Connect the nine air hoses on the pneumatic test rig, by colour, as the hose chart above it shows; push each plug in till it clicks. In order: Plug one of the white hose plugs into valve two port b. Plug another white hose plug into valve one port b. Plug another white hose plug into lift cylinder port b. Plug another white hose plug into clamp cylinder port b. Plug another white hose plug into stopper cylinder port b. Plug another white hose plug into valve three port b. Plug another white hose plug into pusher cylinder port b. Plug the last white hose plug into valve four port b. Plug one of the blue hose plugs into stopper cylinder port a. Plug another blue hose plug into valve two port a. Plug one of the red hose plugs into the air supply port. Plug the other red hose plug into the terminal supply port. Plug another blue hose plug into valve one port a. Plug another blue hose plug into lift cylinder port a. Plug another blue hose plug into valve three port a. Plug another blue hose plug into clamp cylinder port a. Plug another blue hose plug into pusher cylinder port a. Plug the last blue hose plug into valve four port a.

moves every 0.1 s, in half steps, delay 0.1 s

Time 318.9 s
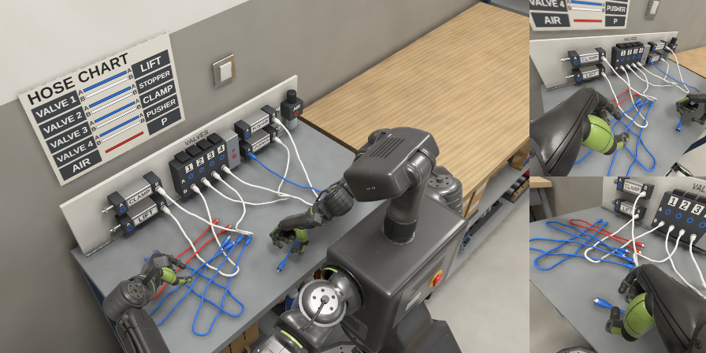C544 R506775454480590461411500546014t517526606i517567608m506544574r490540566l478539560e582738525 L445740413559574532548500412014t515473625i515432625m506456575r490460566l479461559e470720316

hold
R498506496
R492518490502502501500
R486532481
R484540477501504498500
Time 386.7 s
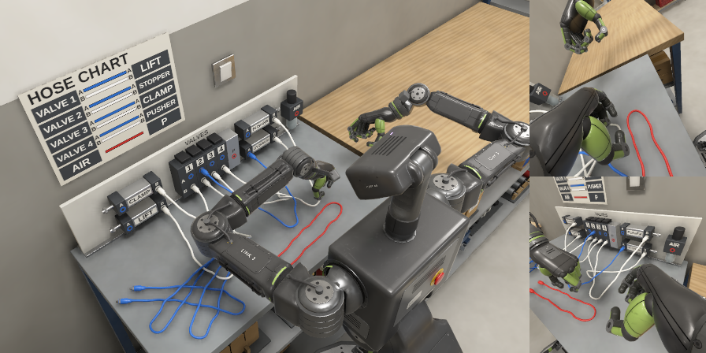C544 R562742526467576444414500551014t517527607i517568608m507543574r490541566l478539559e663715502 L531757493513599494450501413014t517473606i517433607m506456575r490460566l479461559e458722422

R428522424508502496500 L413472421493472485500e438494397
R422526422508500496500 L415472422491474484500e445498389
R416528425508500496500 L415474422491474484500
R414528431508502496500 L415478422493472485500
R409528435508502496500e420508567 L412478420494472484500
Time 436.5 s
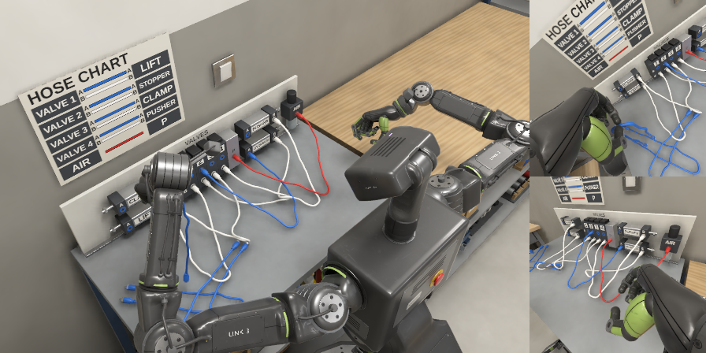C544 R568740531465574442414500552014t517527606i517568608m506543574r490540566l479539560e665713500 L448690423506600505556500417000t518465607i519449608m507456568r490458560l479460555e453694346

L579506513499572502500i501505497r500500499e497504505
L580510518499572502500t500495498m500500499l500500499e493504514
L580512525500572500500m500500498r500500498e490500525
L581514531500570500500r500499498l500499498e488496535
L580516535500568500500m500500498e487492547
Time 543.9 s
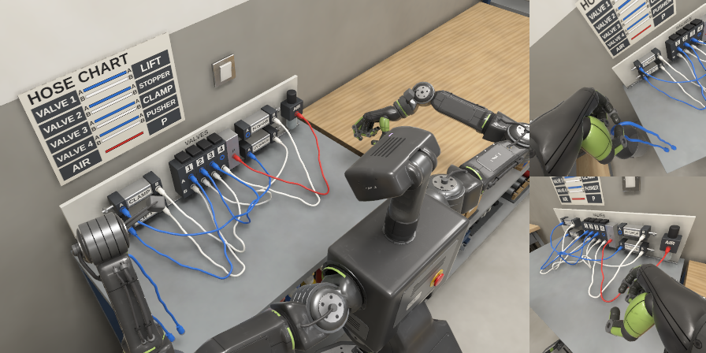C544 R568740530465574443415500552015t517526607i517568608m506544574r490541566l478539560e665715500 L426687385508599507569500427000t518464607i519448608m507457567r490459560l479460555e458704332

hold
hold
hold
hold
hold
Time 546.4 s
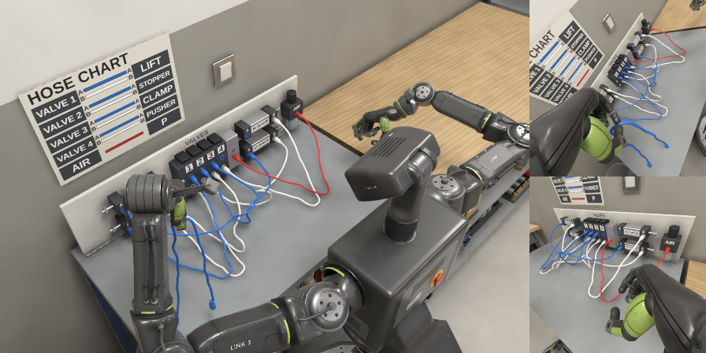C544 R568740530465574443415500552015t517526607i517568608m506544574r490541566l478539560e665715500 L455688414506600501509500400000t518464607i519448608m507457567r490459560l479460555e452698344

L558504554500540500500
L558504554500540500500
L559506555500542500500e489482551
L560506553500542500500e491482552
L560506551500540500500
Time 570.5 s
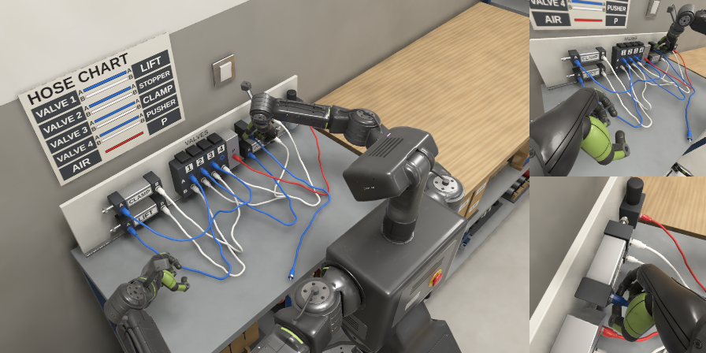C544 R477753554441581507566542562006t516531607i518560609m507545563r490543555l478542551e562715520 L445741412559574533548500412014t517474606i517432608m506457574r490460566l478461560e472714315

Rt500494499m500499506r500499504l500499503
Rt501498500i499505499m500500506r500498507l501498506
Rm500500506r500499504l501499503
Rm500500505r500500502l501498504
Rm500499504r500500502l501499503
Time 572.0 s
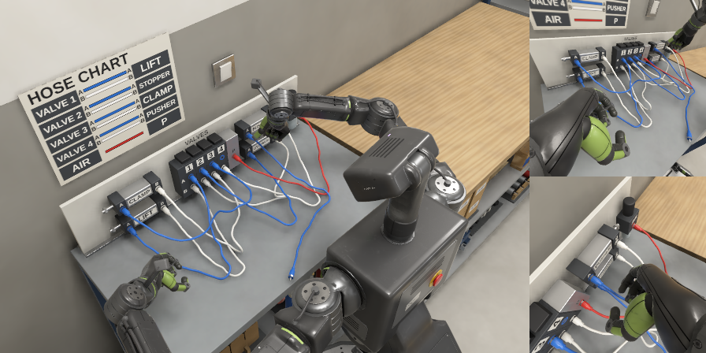C544 R488740534444583494543536583014t517526606i517568607m507543574r490540566l479539559e578711527 L445741412559574533548500412014t517474606i517432608m506457574r490460566l478461560e472714315

R530536397511436495500
R530538397512436496500e535514509
R529542398511438498500
R529542398512438501500
R527544400511438502500
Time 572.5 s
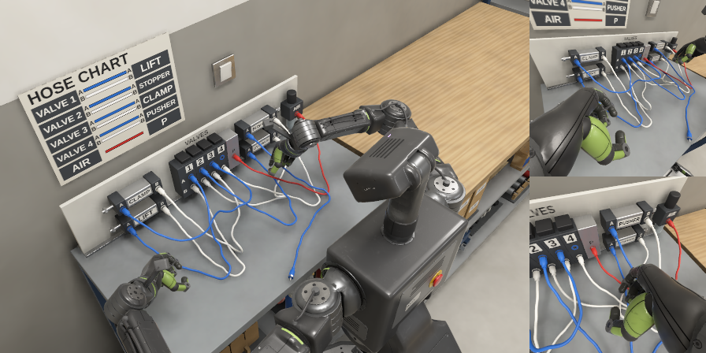C544 R496751505457586474489524597014t517526606i517568607m507543574r490540566l479539559e587717529 L445741412559574533548500412014t517474606i517432608m506457574r490460566l478461560e472715315

R526544402511438502500
R521542405511436505500e510526500
R517540405512432508500e507522500 Le500498500
R511536406510430510500e499524497
R510536407510430510500e493530495
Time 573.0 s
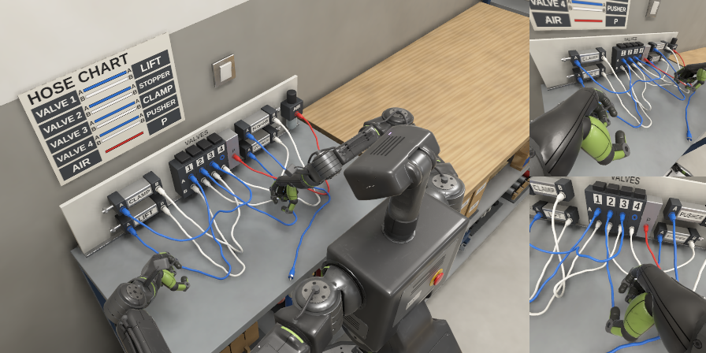C544 R502763477473589462433511574014t517526606i517568607m507543574r490540566l479539559e588724529 L445741412559574533548500412014t517474606i517432608m506457574r490460566l478461560e472714315

R515530411508436510500e492522497
R526534413506446509500e487526494
R535532417504460508500e484530491
R539526429503474507500
R532520449501484503500
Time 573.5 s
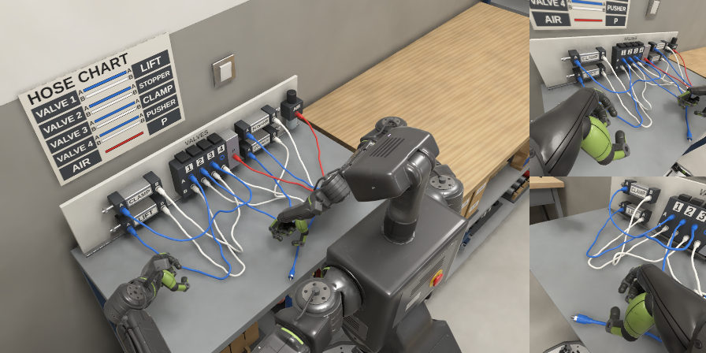C544 R509772454486590458406501533014t517526606i517568607m507543574r490540566l479539559e585732528 L445741412559574533548500412014t517474606i517432608m506457574r490460566l478461560e472714315

R519510472500492500500
R510504490500496500500
R504500498
hold
hold
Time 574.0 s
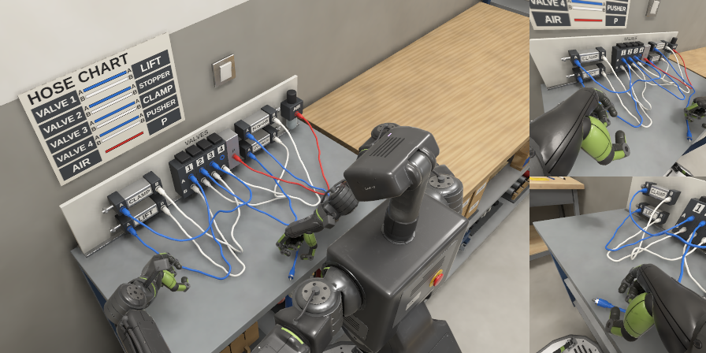C544 R513774448488590458404500527014t517526606i517568607m507543574r490540566l479539559e584734527 L445741412559574533548500412014t517474606i517432608m506457574r490460566l478461560e472714315

R499508494
R495518487
R490534476500498500500
R488544472500496500500
R491542477e480530486
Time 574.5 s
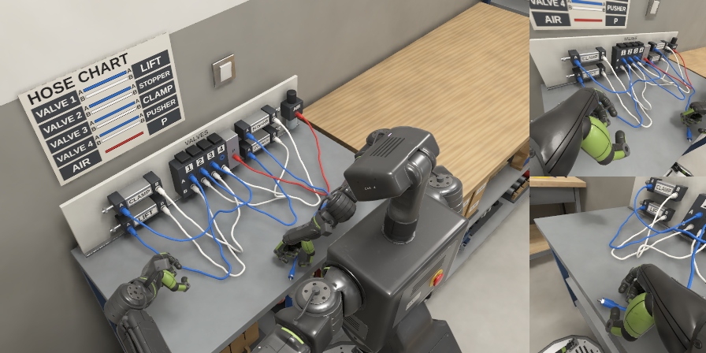C544 R510781443489590457403500526014t517526606i517568607m507543574r490540566l479539559e580740524 L445741412559574533548500412014t517474606i517432608m506457574r490460566l478461560e472714315

R496532488
R501520496
R503510499
R503504502
Rm499501501
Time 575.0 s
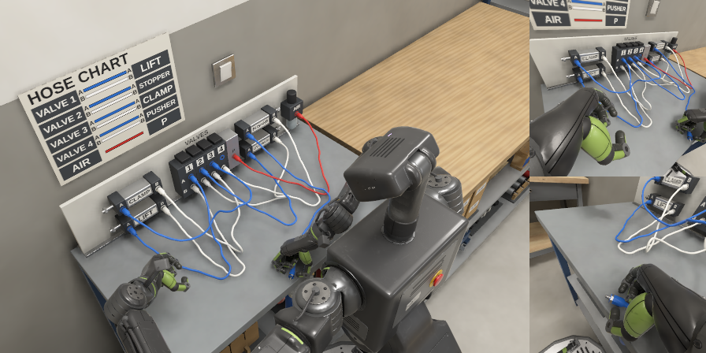C544 R510787442489590457403500525014t518526606i517568607m507543573r490540566l479539559e579744523 L445741412559574533548500412014t517474606i517432608m506457574r490460566l478461560e472714315

hold
Rt499505500i500495500
Rm500500501
Rt500504500
Rt500501500i501495500
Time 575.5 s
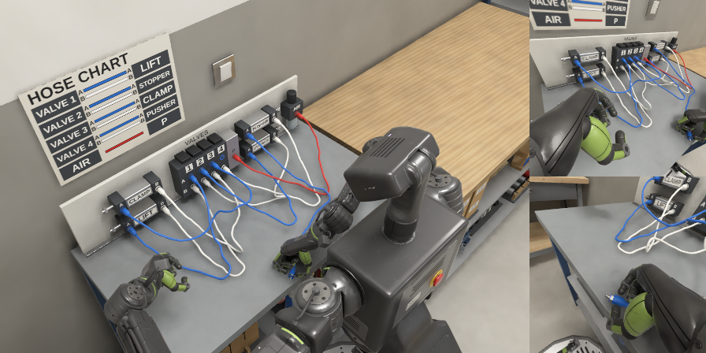C544 R510787442489590457403500525009t518530606i518564608m506544573r490540566l479539559e579744523 L445741412559574533548500412014t517474606i517432608m506457574r490460566l478461560e472714315

Rt500497500i501495500
hold
Ri500495500
Ri500495500
R503500499i500495500
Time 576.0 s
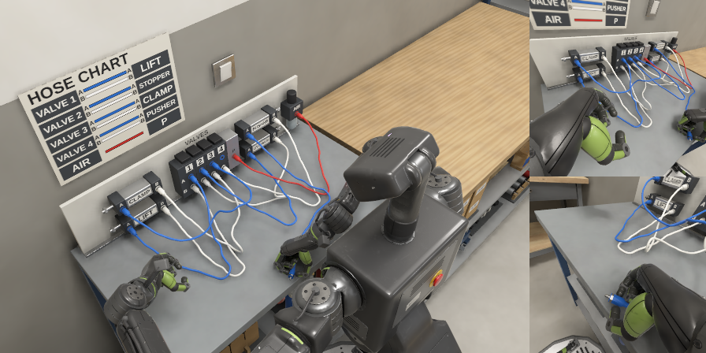C544 R510787442489590458403500525008t518528606i518558608m506544574r490540566l479539559e579744523 L445741412559574533548500412014t517474606i517432608m506457574r490460566l478461560e472714315

R503494499t500502500i501498499
R503484499t500510497i501493495m500500498r500501498l500501498
R503468499t501516493i502488491m500500497r500500497l501500497
R502460501t501510496i502492495l501501497
R502466501t501510495i501490495m500500497r500500497l501501497
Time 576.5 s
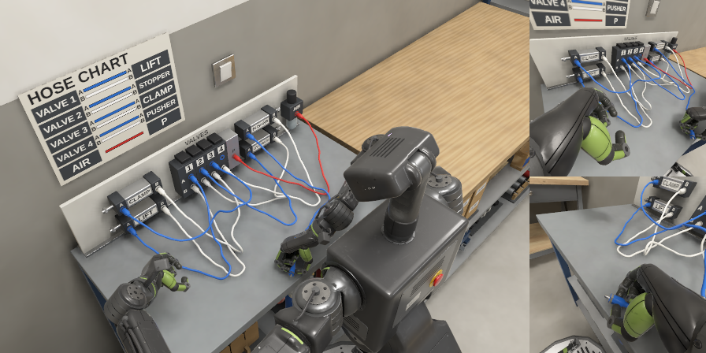C544 R510781442489590457403500526003t517532606i521556606m506544571r490540563l479539557e578740523 L445741412559574533548500412014t517474606i517432608m506457574r490460566l478461560e472714315

R503476499t501506497i499492497m500500497r500500497
R503486499m500500497l500500498
Rm500500497r500500497l500500498
R502498501m500500497l500500498
hold
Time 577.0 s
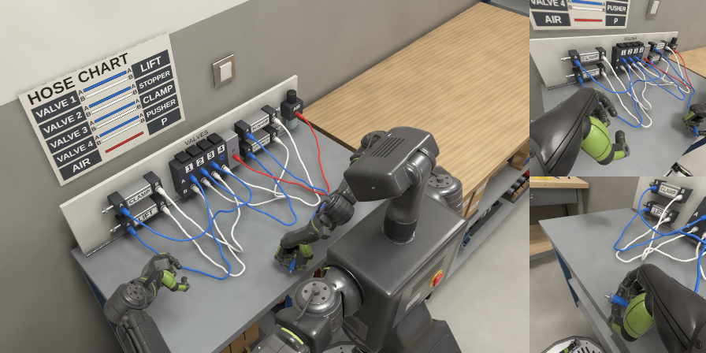C544 R510778442489590457403500525003t518532607i519557608m506544567r491540559l479540553e577739524 L445741412559574533548500412014t517474606i517432608m506457574r490460566l478461560e472714315

R501498503m500500497r500501498l500501498
R495498507500502500500
R489494512499506502500
R477488526499514502500m500501498r499501499l500501499e494488501
R464482538500524500500
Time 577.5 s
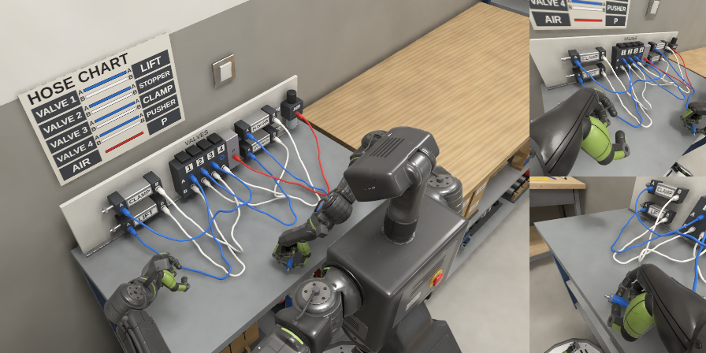C544 R506777445486590458405500530003t518532607i519557608m506544564r490541557l478541551e577737524 L445741412559574533548500412014t517474606i517432608m506457574r490460566l478461560e472714315

R454472546500540500500
R452462549499554502500r500501499
R454454553499566502500t501507495e448488481
R458452554499570502500t501509494i501489494r500501499e439480475
R465454558499568502500t501510493i502487493e447480478
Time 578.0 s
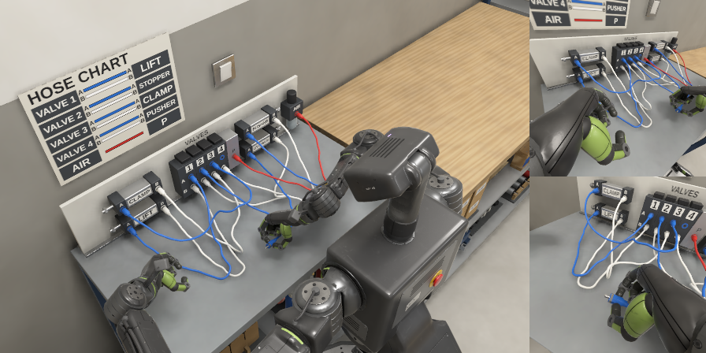C544 R493767459467589469432500573003t518533607i518557608m506545562r490542556l478542551e566734520 L445741412559574533548500412014t517474606i517432608m506457574r490460566l478461560e472714315

R471458563500562500500t501512492i503486492
R472460568502554501500t501514491i503485491
R473462571502552501500t502515490i504483490e472462491
R475464572500550500500t502513491i503485491e476430496
R474464574501550498500t502514491i503484490e477414494
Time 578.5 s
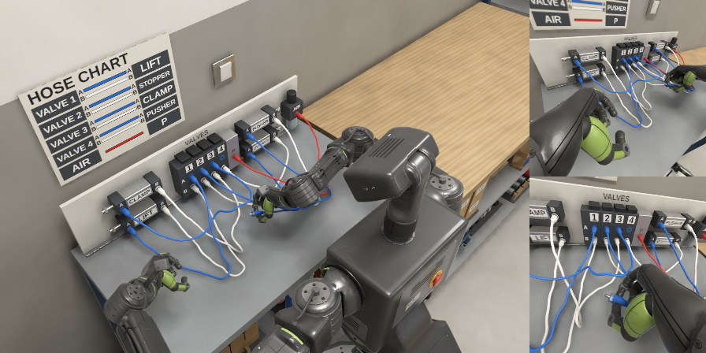C544 R484757478455589489478501598002t519533606i519557608m506545562r490543556l478542551e558724517 L445741412559574533548500412014t517474606i517432608m506457574r490460566l478461560e472715315

R472464576500550500500t501512492i503485492e479424488 Le499496502
R472464576497552501500t500510493i502487493e478430483
R472466580489552502500t500509494i502488494e485460487
R470464586481554506500t500507496i501490495r500501499e486484488
R469470588470556511500t501508494i497488493e487500491
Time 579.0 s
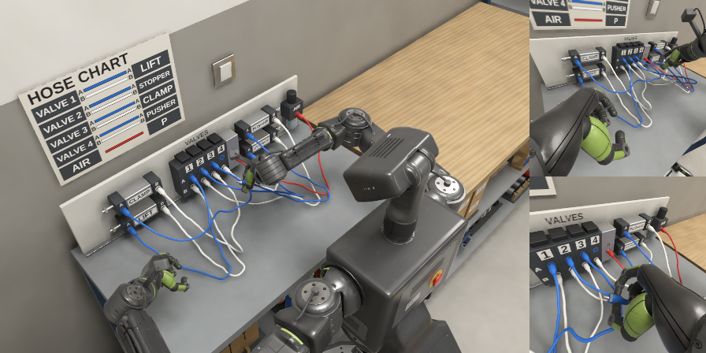C544 R474748501453588505527509596002t517534606i525556608m506545562r490543556l478542551e554710514 L445741412559574533548500412014t517474606i517432608m506457574r490460566l478461560e472714315

R468482589467556516500t502510494i496487492r500501500e487508491 Le499504502
R471508584468550519500t503512492i498485490e490518493
R474540577470546518500t504513491i497484489e490534493 Le500504500
R479556563480534515500t504514491i501482488e489536495
R479562551488524514500
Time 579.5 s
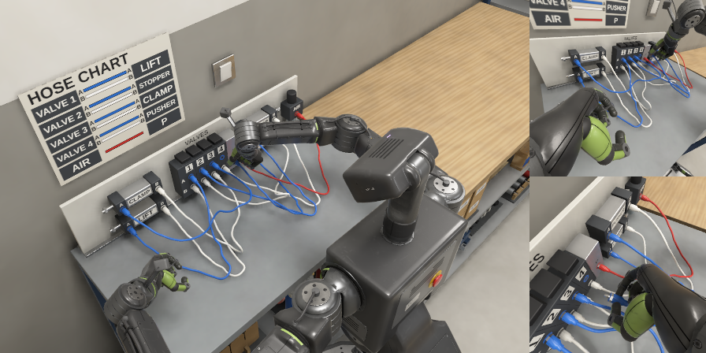C544 R465753522443582504561540568002t520534606i518557608m506545562r490544556l478542551e551716513 L445740412559574533548500412014t517474606i517432608m506457574r490460566l478461560e472714315

R480554540494514508500i504483490
R481532528498506503500
R486516517
R494506508t500510494i503486492
R499500504t499505497i502490495m500501499r500500499l500500499
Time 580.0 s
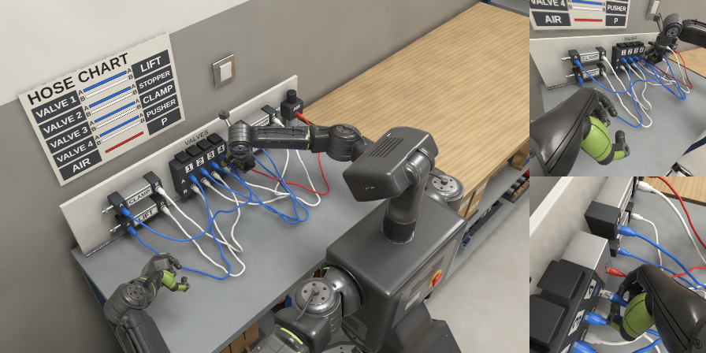C544 R460762529440580505564544563002t520534606i518557608m506545562r490544556l478542551e548721510 L445741412559574533548500412014t517474606i517432608m506457574r490460566l478461560e472714315

Rt499504497i502491496m500501500
hold
Rl500500501
hold
hold
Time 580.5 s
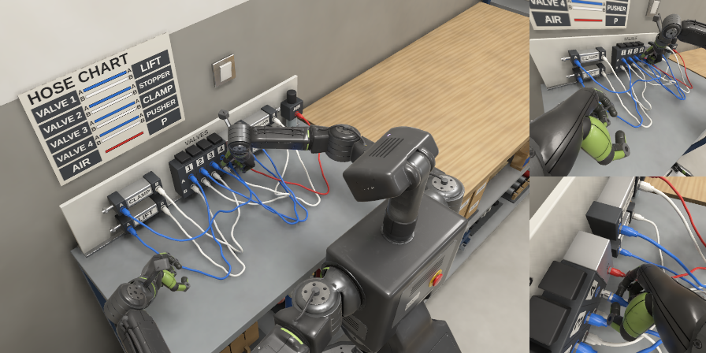C544 R460762530440580505564544563003t519533606i519557609m506546562r490543555l478542551e548721509 L445741412559574533548500412014t517474606i517432608m506457574r490460566l478461560e472714315

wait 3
R502498504497496498500
R500498507492492494500
R499498509491490492500i501490494m500499500r500500501
R499498509491488492500
hold
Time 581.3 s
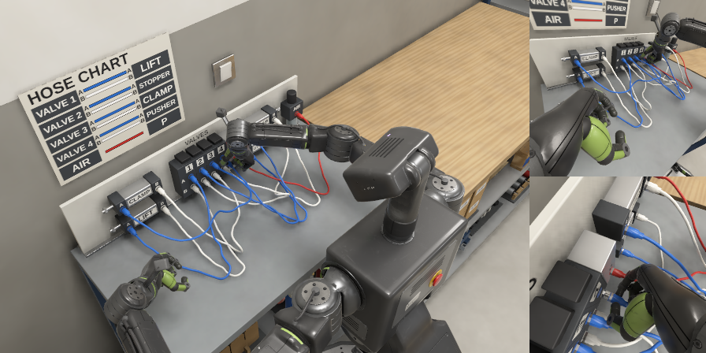C544 R460762531444583497563544564003t519533606i519557609m506545562r490543556l478542551e546719507 L445741412559574533548500412014t517474606i517432608m506457574r490460566l478461560e472714315

R502496501
hold
hold
R501498503
R497498505
R498496503
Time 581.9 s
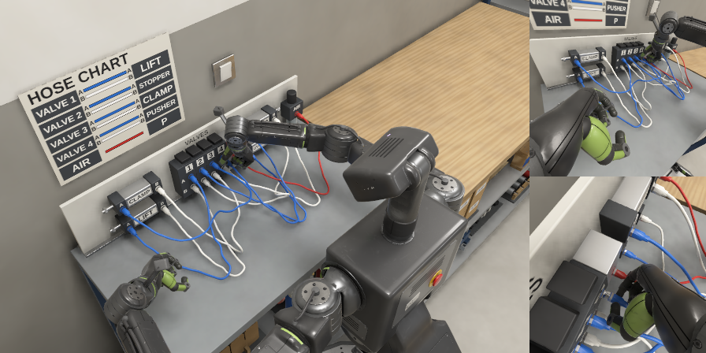C544 R459762532445584495562544565003t519533606i518557609m506545562r490543556l478542551e545719506 L445741412559574533548500412014t517474606i517432608m506457574r490460566l478461560e472714315

R501492503
R503492502t498504497
R503492502
R503494502
R502494501
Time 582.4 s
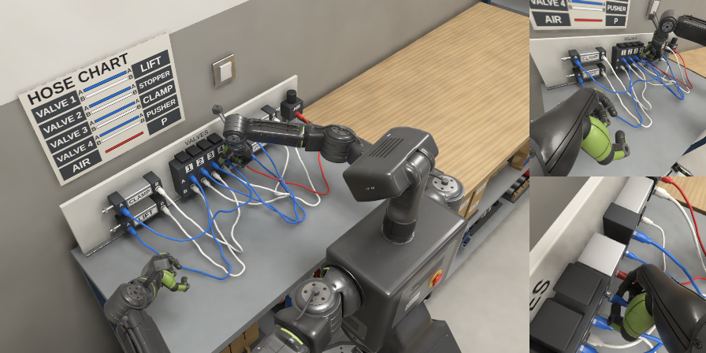C544 R458761532445584495562544565003t518533606i518557609m506545562r490543556l478542551e544718506 L445741412559574533548500412014t517474606i517432608m506457574r490460566l478461560e472714315

R502492501500500500500
Rt500506496i502488493
Rt500508495i503486491
R499496502t500510494i503485490
Rt501511493i504484489
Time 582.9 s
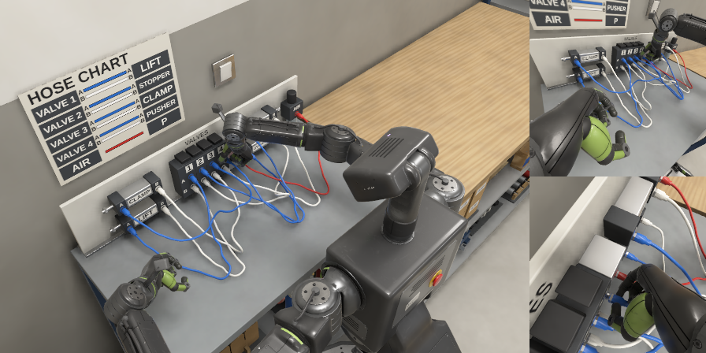C544 R458761533445584495562544565003t518533606i518557608m506545562r490543556l478542551e544718505 L445741412559574533548500412014t517474606i517432608m506457574r490460566l478461560e472714315

R502496501t501513492i504482488
Rt501514492
hold
hold
R499496502
